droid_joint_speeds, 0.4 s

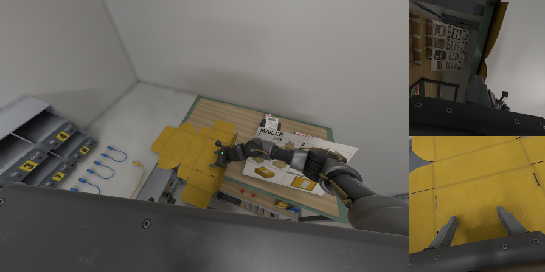R joints 48 22 -89 84 -34 -20 54, 466 -7 36, 15 54 -83, 97 -26 0, 80. L joints -6 17 -83 48 81 21 -32, 313 198 -10, 96 -26 0, 0 0 100, 0. Torso joints 904. Base. Head 7 56. Camera 121 8 788, 55 7 -83, 12 -99 0

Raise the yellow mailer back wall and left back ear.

[-0.02, -0.04, -0.01, -0.08, 0.03, 0.04, -0.05, 0.27, 0.00, 0.00, 0.00, 0.00, 0.00, 0.00, 0.00, 1.00, 0.000, 0.000, 0.000, 0.000, 0.00, 0.00]
